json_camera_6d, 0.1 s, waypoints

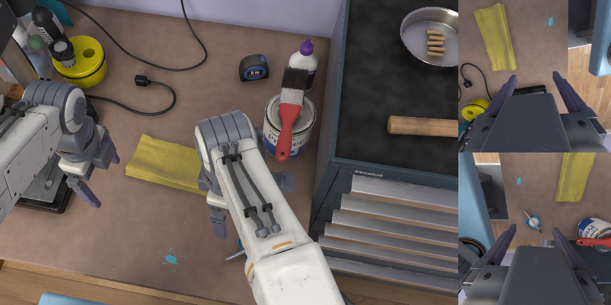R -1 96 760, 1 45 89, 28 -86 43, 78. L -224 49 804, 2 45 90, -27 86 -42, 78. Camera 924, -1 -45 -89
{"right": {"position": [-0.001, 0.096, 0.760], "rotation": [-0.961, -0.243, 0.134, 0.277, -0.861, 0.426], "gripper": 0.078}, "left": {"position": [-0.224, 0.049, 0.804], "rotation": [0.962, 0.238, -0.137, -0.274, 0.863, -0.424], "gripper": 0.078}}

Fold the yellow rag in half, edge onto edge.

{"done": true}
